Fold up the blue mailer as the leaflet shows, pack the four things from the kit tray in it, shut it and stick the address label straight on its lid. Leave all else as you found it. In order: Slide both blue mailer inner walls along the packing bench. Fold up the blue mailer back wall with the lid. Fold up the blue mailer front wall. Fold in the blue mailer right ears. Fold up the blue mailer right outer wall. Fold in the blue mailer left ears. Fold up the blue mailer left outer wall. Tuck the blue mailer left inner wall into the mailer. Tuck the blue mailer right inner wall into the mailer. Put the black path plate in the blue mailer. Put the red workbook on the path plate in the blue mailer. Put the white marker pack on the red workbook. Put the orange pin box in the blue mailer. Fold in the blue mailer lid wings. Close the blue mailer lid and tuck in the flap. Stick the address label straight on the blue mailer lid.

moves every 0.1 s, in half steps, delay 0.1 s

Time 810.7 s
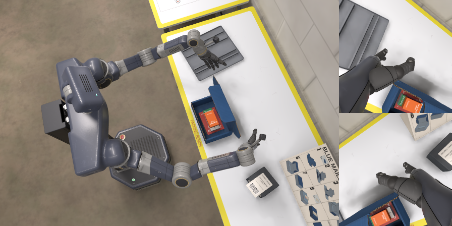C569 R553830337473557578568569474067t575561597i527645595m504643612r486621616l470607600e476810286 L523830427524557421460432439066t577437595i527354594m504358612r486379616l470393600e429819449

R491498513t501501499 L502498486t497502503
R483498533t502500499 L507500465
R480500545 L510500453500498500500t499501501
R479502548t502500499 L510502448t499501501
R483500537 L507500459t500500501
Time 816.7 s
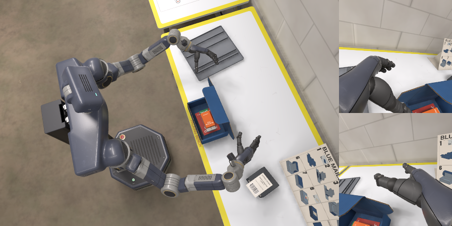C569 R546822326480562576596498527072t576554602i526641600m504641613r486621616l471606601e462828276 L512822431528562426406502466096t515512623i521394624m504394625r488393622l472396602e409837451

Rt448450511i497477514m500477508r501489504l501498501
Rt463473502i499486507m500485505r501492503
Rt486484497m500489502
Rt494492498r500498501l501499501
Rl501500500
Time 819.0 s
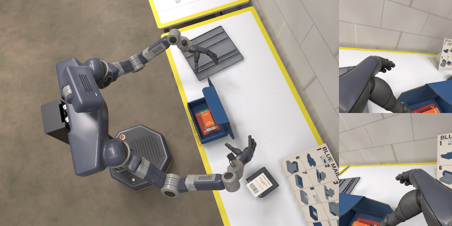C569 R546822327480562576596498527096t516488623i521606624m504606625r487607622l472604602e462828276 L512822431528562426406502466096t515512623i521394624m504394625r488393622l472396602e409837451

R483526533t500506501i500493501m500495500r500495500 L503528465501496497500t500491501i500508501m500505500r500505500e489520483
R485526532501500497500t500507500i500495500m500495500r500496500 L501526466501496497500t500493500i500506500m500505500r500505500e488518486
R485524534i500495500m500495500r500495500 L501526466501496497500t500494500i500506500m500505500r500505500
R485524532501498497500t500505500i500496500m500495500r500495500 L504526467t500494500i500505500m500505500r500505500
R486526531t500506500i500495500m500495500r500495500l500503498 L506526468499498498500t500493500i500506500m500505500r500505500l500497498
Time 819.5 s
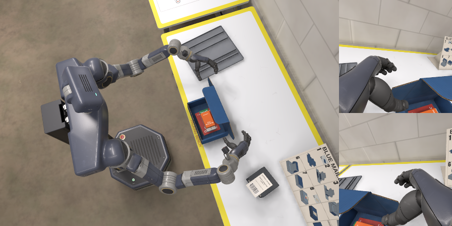C569 R542829336481562576596496527082t515498624i521593625m504598625r487598622l472601604e458835279 L513830421531561428407504463077t515497624i521408625m504403625r488402622l472398604e406842446

R488526535t500507500i500495500m500495500r500495500 L511526468t500493500i500506500m500505500r500505500
R488524535t500506500i500495500m500495500r500495500 L511526468t500494500i500505500m499505500r500505500
R489524532t500506500i500495500m500495500r500495500 L511522472t500495500i500506500m499505500r500505500
R492514520t500506500i500495500m500495500r500495500 L505514484t500496500i500505500m500505500r500505500
Rt500505500i500495500m500495500r500495500 Lt500497500i500505500m500505500r500505500
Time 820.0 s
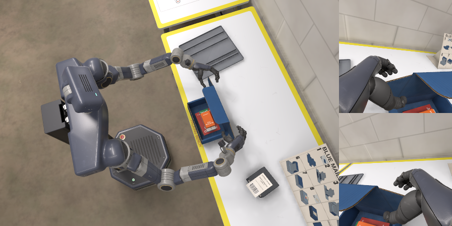C569 R539837345481562576596495528065t515507624i521585625m504590625r488590622l472604602e455840284 L517837413532561428407505463059t515488624i521417625m504411625r488410621l472396602e406846442

R497498499t500505500i500495500m500495500r500495500 L497498499t500497500i500505500m500505500r500505500
Rt500504500i500495500m500495500r500495500 Lt500497500i500505500m500505500r500505500
Rt500504500i500495500m500495500r500495500 Li500505500m500505500r500505500
Rt500503500i500495500m500495500r500495500 Lt500497500i500505500m500505500r500505500
Rt500503500i500495500m500495500r500495500 Li500505500m500505500r500505500
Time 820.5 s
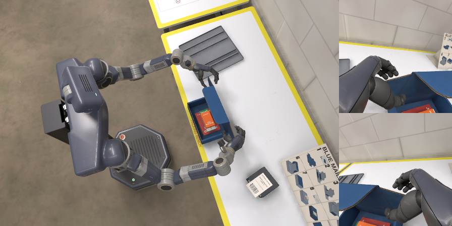C569 R539837345481562576596495528051t515514624i521577625m504582625r488582622l472604602e455841284 L517837413532561428407505463047t515484624i521425625m504419625r488418622l471396602e407846441

Rt500503500i500495500m500495500r500495500 Lt500498500i500505500m500505500r500505500
Rt500503500i500495500m500495500r500495500 Lt500498500i500505500m500505500r500505500
Rt500503500i500495500m500495500r500495500 Lt500497500i500505500m500505500r500505500
Rt500503500i500495500m500495500r500495500 Li500505500m500505500r500505500
Rt500503500i500495500m500495500r500495500 Lt500497500i500505500m500505500r500505500
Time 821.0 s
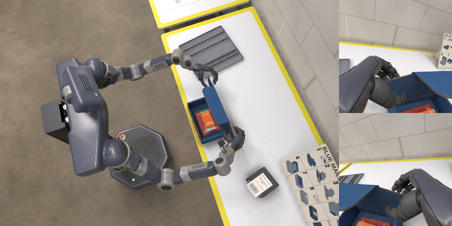C569 R539837345481562576596495528038t515518624i521569625m504574625r488574622l472604602e455841284 L517837413532561428407505463036t515481624i521433625m504427625r488426622l471396602e407846441

Rt500503500i500495500m500495500r500495500 Li500505500m500505500r500505500
Rt500503500i500495500m500495500r500495500 Lt500497500i500505500m500505500r500505500
Rt500503500i500495500m500495500r500495500 Lt500497500i500505500m500505500r500505500
Rt500503500i500495500m500495500r500495500 Lt500497500i500505500m500505500r500505500
Rt500503500i500495500m500495500r500495500 Lt500497500i500505500m500505500r500505500
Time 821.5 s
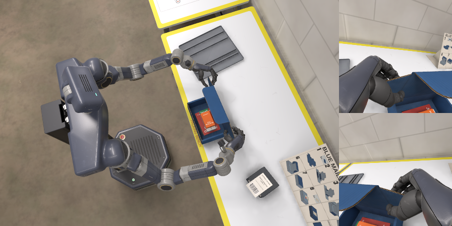C569 R539837345481562576596495528026t515522624i521562626m504566625r488566622l472604602e455841284 L517837413532561428407505463024t515477624i521441625m504435625r488434622l471396602e407846441

Rt500503500i500494500m500495500r500495500 Lt500497500i500505500m500505500r500505500
Rt500503500i500494500m500495500r500495500 Lt499497500i501500500m500505500r500505500
Rt500503500i500494500m500495500r500495500 Lt499497500m500505500r500505500
Rt500504500i500495500m500495500r500495500 Lt500496500i500498500m500505500r500505500
Rt500504500i500499499m500495500r500495500 Lt500496500m500505500r500505500
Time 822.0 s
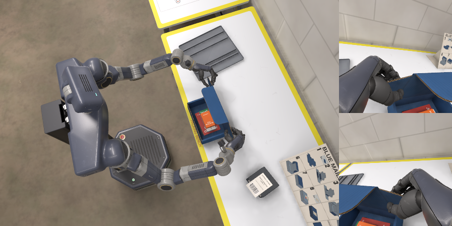C569 R539837345481561576596495528013t515527624i521553626m504557626r488557622l472604602e455841284 L517837413532561428407505463013t515472624i521443626m504443625r488443622l471396602e407846441

Rt500504500i500500499m500494500r500494500 Lt500496500m500505500r500505500
Rt500504500i500501499m500495500r500495500 Lt500497500m500505500r500505500
Rt499504500i500503500 Lt500496500
Rt499504500i501504500
Rt500504500i501504500 Lt500496500
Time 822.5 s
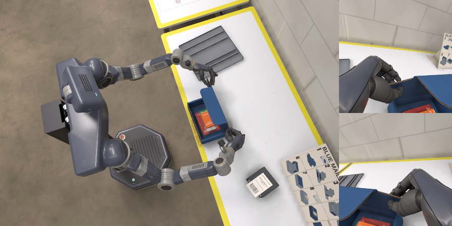C569 R539837345481562576596495528002t515533624i520550625m504551626r488551622l472604602e455841284 L517837413532561428407505463006t515466624i521442626m504449626r488448622l471396602e407846441

Rt500501500i501500500r500497500 Lt500500499i500502499
R496500500500510500500t501514495i499490496m500495497r500495499 L497500499500492500500t501486495i500509497m500505497r500503499l500501501
R493500499502528499500t503526489i498484493m500492496r501495498l500499501 L495500498500476500500t503474488i499515494m501509495r500505498
R489500501502540499500t504534483i498481491m501491495r501494497e455536504 L491500495499464498500t504467484i499517492m501510494r501506497
R489500501503544501500 L491500495499458498500t504470485i499512494m501511494r501507497
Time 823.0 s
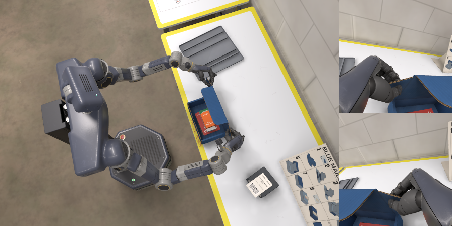C569 R539837345492561579599495514000t515535624i521547625m504549625r487549622l472604602e451844284 L517837413541561432413505452000t515463623i521450623m504450625r487449622l471396603e405848439

R490500503503544501500t504534483i497481490m501491495 L492498493497458499500l501501501
R489500505503544501500 L494500492497456499500
R490500507503544501500r502493497 L496502493497456499500
R490502507503542501500 L497502490496456500500
R489502510503542501500 L497502490496456500500
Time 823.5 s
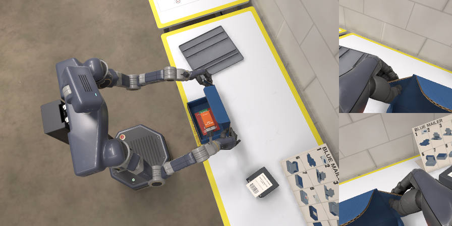C569 R538837345525559576596495472000t515536624i521548625m505549625r487549622l472603603e440853290 L516837412566559453439505421000t515462623i519450623m502450625r487450622l472398603e402854428

R491502513503544501500 L498502487497456499500
R492502515504544503500 L500504487497456499500e535490481
R493504517504544503500 L502504486496456500500
R495504518503544501500 L505504487496456500500
R495504518503544501500 L506504486496456500500t503472486
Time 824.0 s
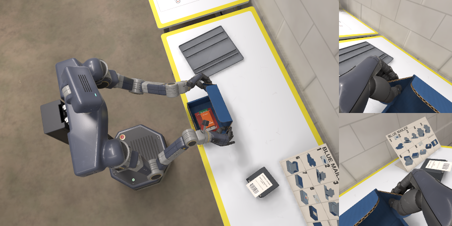C569 R537837347554558561576497435000t515537624i521548625m505549624r488549622l472603603e436856299 L517837410580557483477504403000t515462623i519450623m502450625r487450621l472398603e409853421

R489506514504534496500 L499508485499464494500
R479512503507516483500 L485514487505482482500
R471518496510504475500 L472520489507496474500
R468522494511500472500 L470524488506500472500
R472526494510498471500 L472528489508500471500
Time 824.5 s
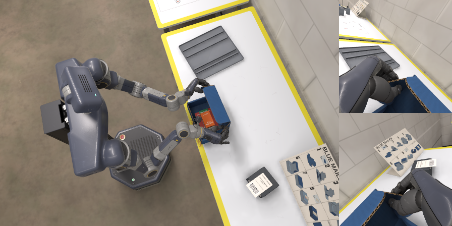C569 R533838347573545552561492421000t515536624i521548625m505549624r488549622l472603603e428859303 L513838408590544502498508400000t515462623i519450623m502451624r487450621l472398603e410853416

R477530494510500471500i497479489m500492496r501494497 L476530492508500471500
R481528498510500479500 L484528495505500479500
L496522497
L504516500
hold
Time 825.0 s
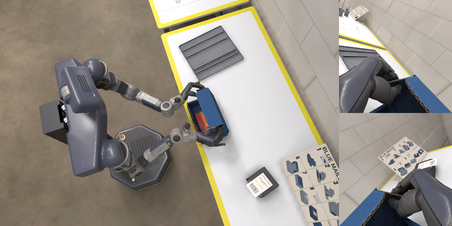C569 R528840346580526554559486420000t516537624i521548625m503548624r488548621l472603603e410862303 L508840406597526504500514401000t515462623i519450623m502451624r487451621l472398603e397858415

hold
R494506501494494510500t502517493i499489495m501496498r500498499 L494508496497506513500t501485494i501507497m502506497r501503499
R486502498489486519500t501500500i500499500m500499500r500499500 L484502495497512521500t499500500i500501500m500501500r500501500
R496496497488476517500t500498500i500501500m500501500r500501500 L494498501499522521500t500502500i500499500m500499500r500499500
R508492498487468511500t499497500i499503500m500502499r500503500 L504494507502530517500t500502500i499497500m499498499r500497500
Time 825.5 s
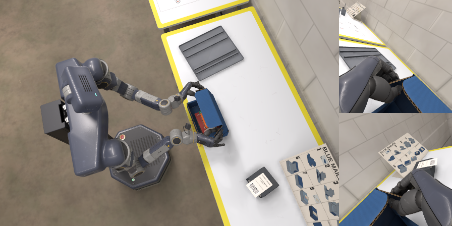C569 R526840345573536558566487426000t516535624i522550625m503549625r488549622l472603603e409862303 L506841405594535497492513401000t515464623i519449624m502450625r487450622l472398603e396859415

R516492497488466508500t499497499i500504500m500504499r500504500 L508494512505534515500t500503500i499496500m500496499r500497499
R520492499488466508500t499493500i500514501m500512500r500512500 L512494514505534515500t500508500i500490500m500492499r500489499
R520492499488468508500t500485501i500525499m500518501r500517500l500501500e550492475 L512492516504532513500t500517501i501480501m500479501r500474500l500499499
R516490497487470506500t500483501i499527497m500520501r500520501 L512490514504530512500t500516501i501481502m500473500r501477499l500498499e503494525
R507492496493480504500t500489501i500516499m500515501r501512499 L504492509503520505500t500509501i501487501m502485500r501491500
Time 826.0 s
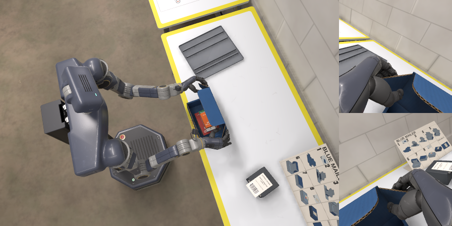C569 R531839345549548573586486451028t515523624i521567626m503565625r488565622l471604603e418861300 L509839408583548471461514409029t515476624i519432624m501433625r487430622l472397603e391859418

R496492493t500497500i500505500m501508500r500508499l500501499 L494492505t500503500m501495500r501497500
R480476468500498500500i500499501r500505499 L464478513500502500500i501498500m502502501
R468458440500496500500 L436460529499502503500
R468454435500494509500r500501500 L433456535495506507500
R478460446501492520500 L449462532487510515500
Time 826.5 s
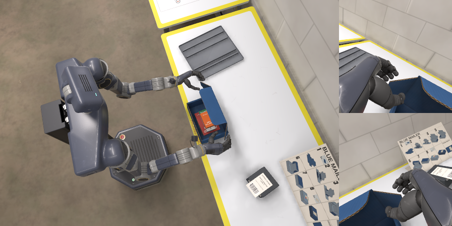C569 R527832336542550576590487459044t515517625i521577625m504576625r488577621l472601604e420860297 L501833413579550465453513412043t515482624i521424625m504423625r488423622l472396602e387860418

R498480474501488538500 L484480521477512529500t500501500
R519498502501484553500 L516498510466514539500
R529506517502484559500 L533506504461516544500
R529506519502486559500 L534506501462516545500l500502501
R526506521502486559500l500503499 L531506500462514545500l500503502e580440550
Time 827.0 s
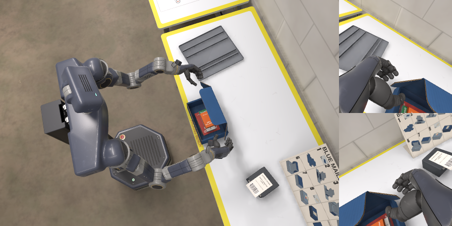C569 R528830334507559580591528471044t515517625i521577625m504576625r488577621l472601604e443850286 L501831416555559441445472421044t515483624i521424625m504424625r488423622l472396602e402853431

R523506520502488555500l500501499 L529506499464514540500l500504502
R512502512502492532500l500499501 L518502500477508525500l500504502
R502500504l500497502 Ll500505502
Rl500496502e502496495 L496498500l500504502
Rl500495503 Ll500504502
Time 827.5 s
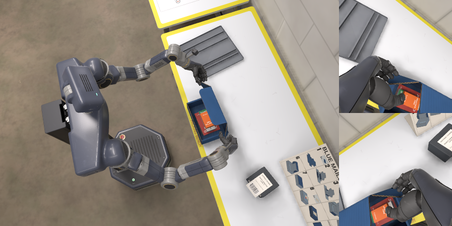C569 R532831337482556581579557479044t515517625i521577625m504576625r488577621l472600605e460837285 L505832415535556425450443435044t515483624i521424625m504424625r488423622l472403606e416842438

Rl500495502 Ll500504502
Rl500496502 Ll500506503
Rl500495502 Ll500507502
R498500501l500494502 L498500501l501508501
R498500501l500493502 L498500501l501507500
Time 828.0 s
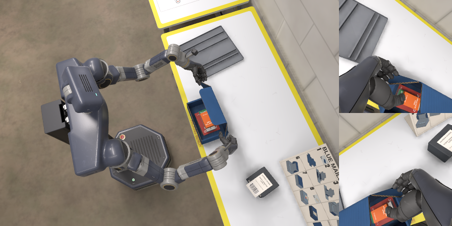C569 R532831337482556581580556478044t515517625i521577625m504576625r488577621l472592608e459837284 L505832415535556425450444434044t515483624i521424625m504424625r488423622l473413610e416842438

Rl500493501 Ll500505499
Rl500497500 Ll500507499
Rl500496500 Ll499502499
Rl500496500
Rl500496500 Lt515487500i500486500m500488500r500485500l502496500
Rl500496500 Lt515481500i500489501m500485502l502486497
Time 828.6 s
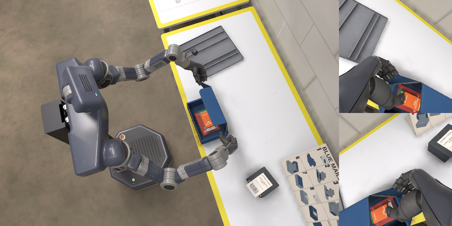C569 R532832337482556581580556478044t515517625i521577625m504576625r488577621l472582609e459837284 L505832415535556425450444434044t515483624i521424625m504424625r488423622l473422609e416842438

Lt514474494i501485499m501485501r500485500l501487497
Lt510473491i502485498m501484500r499485498l499487496
Lt508476490i502485498m500484499r499485497l498489496
Lt506485493i502485496m500484498r499485496l498492497
Lt504492496i502485495m500484496r499490498l499494498
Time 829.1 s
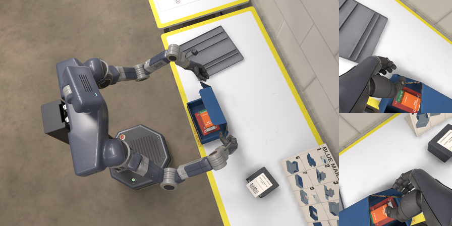C569 R532832337482556581580556478044t515517625i521577625m504576625r488577621l472579609e459837284 L505832415535556425450444434034t535448617i522400624m505399627r487397620l473404605e416842438

Lt503497498i501485494m500484495r499493499l499496499
Lt503499499i501486493m500485494r500495499l499496499
Lt508500497i501487492m500485493r500495499l498495497
Lt515499495i501488492m500488495r500495499
Lt510500497i501488491m500492497r500495499
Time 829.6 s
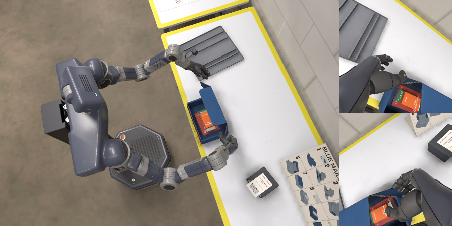C569 R532832337482556581580556478044t515517625i521577625m504576625r488577621l472579609e459837284 L505832415535556425450444434050t543440612i525377614m504373619r486384617l471395602e416842438

Lt503501500i501489491m500494498
Lt503503501i501491492m500495498
Li501493492m500495497
L497498499t504503501i501495494m500495497
Lt503503501
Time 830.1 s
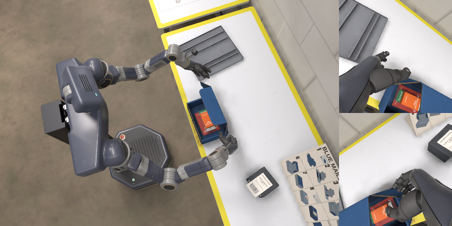C569 R532832337482556581580556478044t515517625i521577625m504576625r488577621l472579609e459837284 L505832415535556425450444434066t555442610i526360601m504361614r486379616l470392600e416842438

Lt503503501
Lt503503501
hold
Rt508507500i500509500m500508500r500508500l501504500 Lt502501500
Rt515516501i500512501m500515502r500515500l503509499 Lt502501500
Rt514527494i500515499m500515501r500515500l501514497 Lt501500499
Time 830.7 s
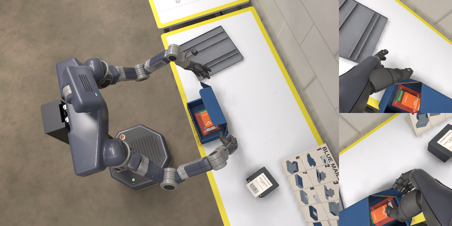C569 R532832337483556581580556478045t517519625i521579626m504578625r488579621l472580610e459837284 L505832415535556425450444434074t560447612i527357597m504358612r486379616l470392600e416842438

Rt512528491i501515498m500515500r499515499l500513496 Lt501499499
Rt509527489i502515497m500516499r499515498l498513496 Lt500498498
Rt507517493i502515497m500516498r499515497l498510496 Lt500497498
Rt505509496i502515496m500516497r499512497l498509496
Rt504503498i502515495m500516496r500509498l498507496 Lt500497498
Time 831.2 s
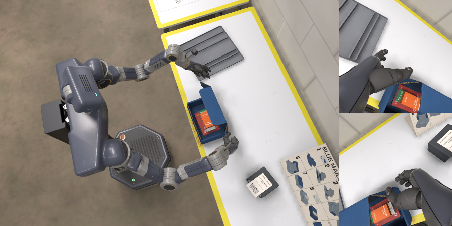C569 R532832337482556581580556478033t537557615i523604623m504605626r487605620l472601604e459837284 L505832415535556425450444434073t561445610i527357597m504358612r486379616l470392600e416842438

Ri502514493m500515495r500506499
Rt508500497i501511494m500515494r500505499 Lt501498499
Rt515501494i501509494m500512494r500505499 Lt501499499
Rt510499497i501510493m500509496r500504499l500502499 Lt502500499
Rt504498500i501509493m500506497r500504499 Lt503502500
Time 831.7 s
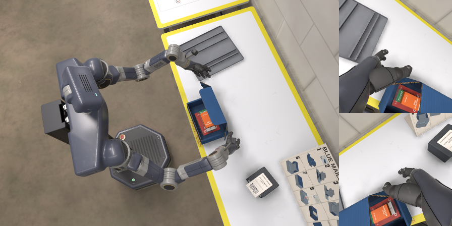C569 R532832337482556581580556478052t549560610i525625614m504630618r486616617l470606601e459837284 L505832415535556425450444434069t562442607i527357597m504358612r486379616l470392600e416842438

Rt503498501i501508493m500505499 Lt502501500
Rt503498500i501507493m500504498 Lt502501500
R496498500t503497501i501507492m500504498 Lt503501500
Rt503497501i501508492m500505498 Lt502501499
Rm500504498 Lt502501499
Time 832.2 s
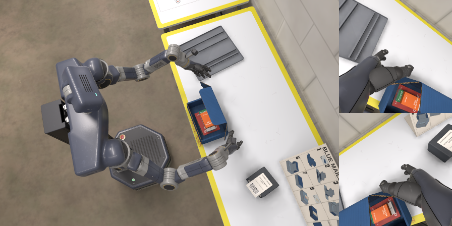C569 R532832337482556581580556478066t556557610i527638603m504638614r486620616l470608600e459837284 L505832415535556425450444434071t566443607i527357597m504358612r486379616l470392600e416842438

Rt503498501 Lt501500499
Rt503498501i500501499 Lt500498499
Ri500501498 Lt500498499
Rt502498500 Lt500498499
Rt502499499i500502497 Lt501499499
Rt501500499i500504495 Lt501499499
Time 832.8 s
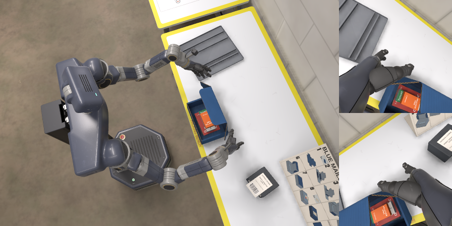C569 R532832337482556581580556478075t561553612i527643598m504642612r486620616l470608600e459837284 L505832415535556425450444434070t567442605i527357597m504358612r486379616l470392600e416842438

Rt500502498 Lt501500499
Rt500503498i500502497 Lt501500499
Rt499504498i500499500 Lt501500499
Rt499504498i500498502 Lt501499499
Rt500503498i500498502 Lt501499499
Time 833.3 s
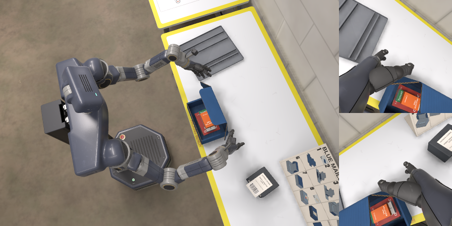C569 R532832337482556581580556478074t562555609i527645594m504642612r486620616l470608600e459837284 L505832415535556425450444434069t569442604i527357597m504358612r486379616l470392600e416842438

Lt501500499
Rt501500499 Lt502501499
Rt502500499 Lt502500499
hold
Rt502499500 Lt501500499
Rt503499500 Lt502500499
Rt503498500
Rt503498500 Lt501499499
Rt503498500 Lt501500499
Rt502500500 Lt501500499
